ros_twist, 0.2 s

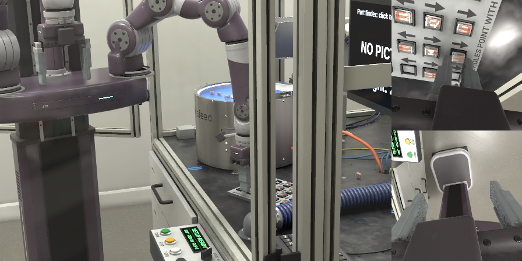R 338 -93 402, 0 0 -100, 0 -100 0, 94. L 342 403 32, 0 0 -100, 25 -97 0, 17. Base. Camera 1789 -535 673, -85 46 -27, 48 88 -4

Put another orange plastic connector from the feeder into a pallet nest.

right_twist: {linear: {x: 0.000, y: 0.000, z: 0.000}, angular: {x: 0.00, y: 0.00, z: 0.00}}
right_gripper: {position: 0.094}
left_twist: {linear: {x: -0.002, y: -0.001, z: -0.008}, angular: {x: -0.01, y: 0.01, z: -0.04}}
left_gripper: {position: 0.014}
cmd_vel: {linear: {x: 0.000, y: 0.000}, angular: {z: 0.00}}
